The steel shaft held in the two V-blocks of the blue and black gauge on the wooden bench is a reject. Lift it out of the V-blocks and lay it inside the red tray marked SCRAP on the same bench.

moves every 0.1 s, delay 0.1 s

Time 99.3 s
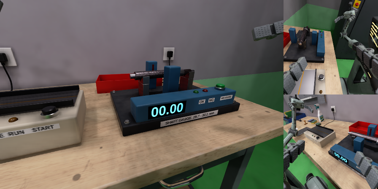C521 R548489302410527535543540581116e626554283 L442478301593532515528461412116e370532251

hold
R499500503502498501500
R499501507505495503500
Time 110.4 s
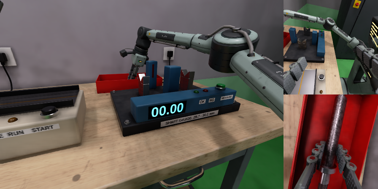C521 R487544410467591524481469593029e554503326 L442478301593532515528460412116e370532251

R499498499500500500515
hold
R500498499
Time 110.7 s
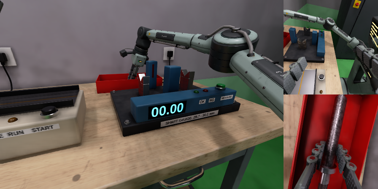C521 R486544410468591524481469593029e553503326 L442478301593532515528460412116e370532251

hold
hold
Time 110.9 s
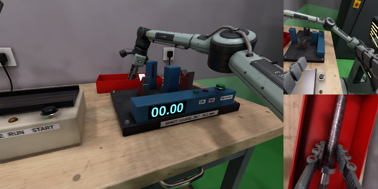C521 R486544410468592524481469593029e553503326 L442478301593532515528460412116e370532251

hold
hold
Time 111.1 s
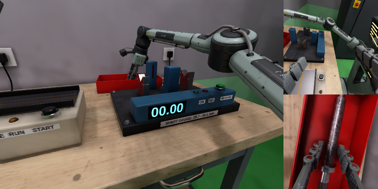C521 R486543410467591524481468593044e553503326 L442478301593532515528461412116e370532251

hold
R501496498
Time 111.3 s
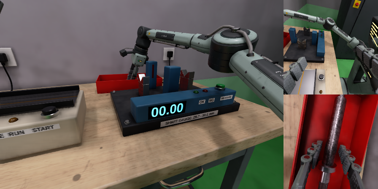C521 R486543410467591524481469593044e553503326 L442478301593532515528461412116e370532251

R503486495
R505473491
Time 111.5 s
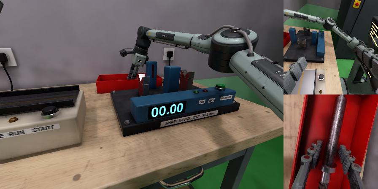C521 R487542410467591524481469593044e554502325 L442478301593532515528460412116e370532251

R507462488e501481491
R508455487500500500535e499478489
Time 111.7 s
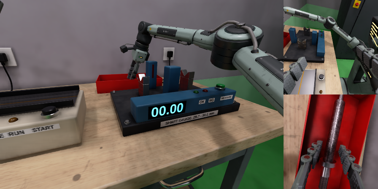C521 R488535407467591524482469593044e555498323 L442478301593532515528461412116e370532251

R509453487
R509457487499500500540
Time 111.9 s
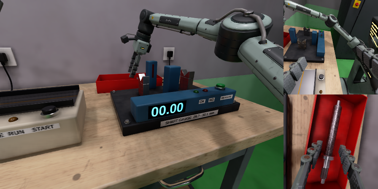C521 R489527405467591524482468593044e555495322 L442478301593532515528461412116e370532251

R508463488499500500540
R505474492500500500540
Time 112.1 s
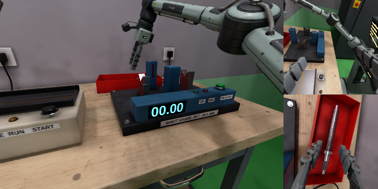C521 R492515402467591524482469593049e553490319 L442478301593532515528461412116e370532251

R502489496500500500540
R500499500500500500540
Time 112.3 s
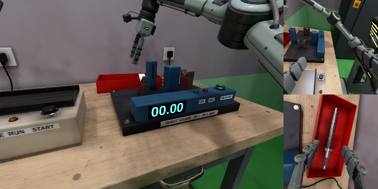C521 R493510400467591524482469593073e553489319 L442478301593532515528461412116e370532251

R500501501500500500537
hold
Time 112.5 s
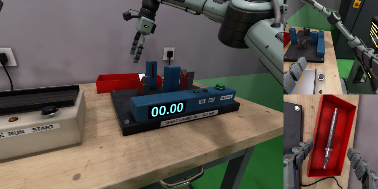C521 R493510400467591524482469593100e553489318 L442478301593532515528461412116e370532251

hold
hold
